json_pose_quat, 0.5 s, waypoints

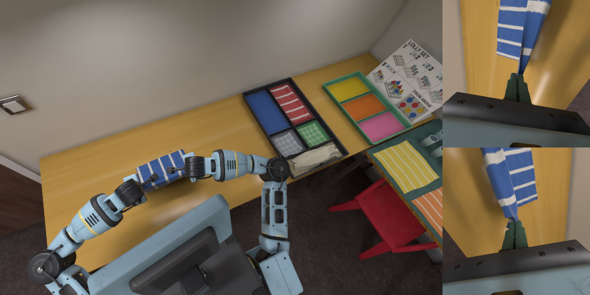R 549 -123 1018, 40 0 -91, 91 0 40, 2. L 549 103 1017, 41 0 -91, -91 1 -41, 2. Base. Camera 160 -52 1943, 41 -22 -89, -41 -91 4
{"right": {"position": [0.549, -0.123, 1.018], "rotation": [0.147, 0.693, 0.691, 0.145], "gripper": 0.002}, "left": {"position": [0.549, 0.103, 1.017], "rotation": [0.146, -0.689, 0.695, -0.147], "gripper": 0.002}, "base": [0.000, 0.000, 0.000]}

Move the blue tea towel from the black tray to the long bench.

{"right": {"position": [0.419, -0.123, 0.884], "rotation": [-0.053, 0.708, 0.702, -0.057]}, "left": {"position": [0.423, 0.101, 0.886], "rotation": [-0.056, -0.704, 0.706, 0.055], "gripper": 0.000}}
